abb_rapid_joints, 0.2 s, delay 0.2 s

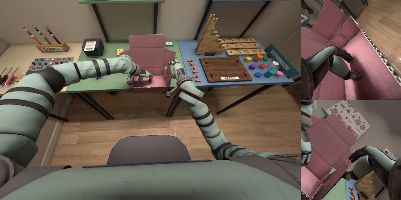R joints 13 18 -22 129 -1 -62 49, 498 -136 149, 69 8 -72, 72 9 69, 43, tips 12 12 104, 17 68 105, 3 67 105. L joints 75 36 -81 80 98 -42 -12, 528 8 15, 8 1 -100, -24 97 -1, 44, tips 13 -11 104, 18 -67 105, 3 -68 105. Torso joints 241. Base. Camera 123 -4 546, 45 -2 -89, -4 -100 1
T_ROB_R: MoveAbsJ [12.6,17.9,-22.1,129.2,-1.3,-62.3,49.5], vmax, fine, tool0;
T_ROB_R: g_MoveTo 43.4;
T_ROB_R: Set_thumb [11.7,11.7,104.3];
T_ROB_R: Set_index [17.3,68.0,105.3];
T_ROB_R: Set_middle [3.4,67.4,105.3];
T_ROB_L: MoveAbsJ [74.6,36.0,-80.7,79.8,97.7,-42.0,-12.0], vmax, fine, tool0;
T_ROB_L: g_MoveTo 44.0;
T_ROB_L: Set_thumb [12.6,-11.0,104.5];
T_ROB_L: Set_index [17.6,-67.5,105.1];
T_ROB_L: Set_middle [3.3,-67.7,105.2];
Set_torso [240.5];
Set_base [0.0,0.0,0.0];

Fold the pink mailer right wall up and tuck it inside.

T_ROB_R: MoveAbsJ [19.0,20.4,-25.2,125.1,10.5,-64.6,47.1], vmax, fine, tool0;
T_ROB_R: g_MoveTo 42.1;
T_ROB_R: Set_thumb [13.6,12.9,105.3];
T_ROB_R: Set_index [17.3,68.8,105.3];
T_ROB_R: Set_middle [4.1,67.3,105.0];
T_ROB_L: MoveAbsJ [73.3,35.5,-80.6,78.6,97.8,-41.2,-14.2], vmax, fine, tool0;
T_ROB_L: g_MoveTo 45.5;
T_ROB_L: Set_thumb [13.1,-9.8,105.3];
T_ROB_L: Set_index [18.0,-68.1,105.3];
T_ROB_L: Set_middle [3.6,-68.4,105.9];
Set_torso [239.4];
Set_base [0.0,-0.2,0.0];
